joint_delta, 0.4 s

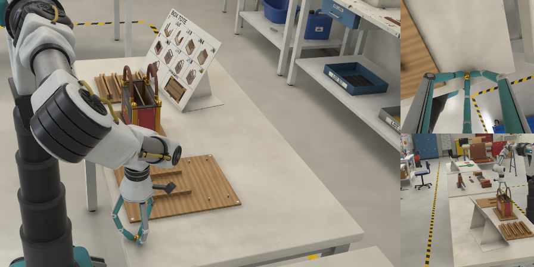R joints 68 98 -112 131 -121 56 9, 180 -376 3, 0 0 -100, -84 -54 0, 14, tips 0 -15 198, 11 7 198, -11 6 198. Torso joints 480. Base. Camera -138 -1256 909, 41 75 -53, 90 -43 8

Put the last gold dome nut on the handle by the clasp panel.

R500500500500501500499511t500498502i505502502m497502502 B500500500
